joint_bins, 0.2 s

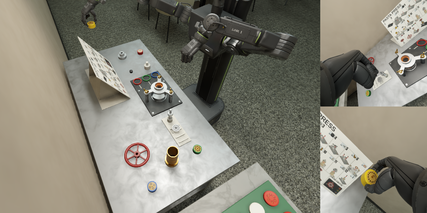R joints 123 49 -116 43 108 -68 -5, 636 -490 322, 0 0 -100, 100 -8 0, 39, tips 13 15 104, 20 67 105, 5 66 105, -9 36 47, -18 35 43. L joints 147 54 -113 121 99 -74 56, 441 169 344, 0 -1 -100, -99 16 0, 0, tips 18 -37 67, 15 -39 104, 5 -37 62, -8 -34 55, -19 -33 50. Torso joints 590. Base. Camera 972 646 916, -37 -47 -80, -79 62 0

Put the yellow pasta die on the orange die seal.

128 128 128 129 128 128 128 77 128 128 128 128 128 128 128 128 128 128 128 128 128 128 128 128 128 128 128 128 128 128 0 128 128 128 128 128 128 128 128 128 128 128 128 128 128 128 128 143 164 117
